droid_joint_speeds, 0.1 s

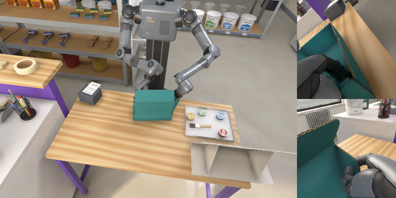R joints 39 10 -46 85 -12 -89 133, 673 -14 950, 57 32 -76, 41 -91 -7, 0, tips 35 77 94, 30 114 119, 6 41 65, -13 38 60. L joints 41 47 -51 90 84 -57 -43, 580 126 819, 1 2 -100, -21 98 2, 88, tips 17 6 124, 28 -97 125, 6 -101 124, -17 -92 121. Torso joints 673. Base. Camera 1391 76 1752, -68 -6 -73, -13 99 3

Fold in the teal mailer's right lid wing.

[0.00, -0.01, 0.00, -0.01, 0.00, 0.00, 0.00, 1.00, 0.000, 0.000, 0.000, 0.000, 0.000, 0.000, 0.000, 0.000, 0.000, 0.000, 0.000, 0.000, 0.00, 0.00, 0.00, 0.00, 0.01, 0.00, -0.01, 0.10, 0.000, 0.000, 0.000, 0.000, 0.000, 0.000, 0.000, 0.000, 0.000, 0.000, 0.000, 0.000, 0.000, 0.000, 0.000, 0.00]
